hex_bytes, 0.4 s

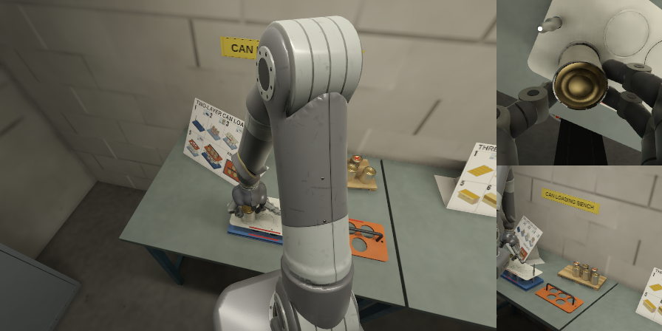R 4 775 434, 0 100 2, 97 -1 23, 41, tips 0 -33 176, 30 31 178, 0 32 178, -30 108 170. Base. Camera 927, 0 76 65, 100 0 0

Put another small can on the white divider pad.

7F780289E800800800B858007178408008C48338008BD829800800800800800800
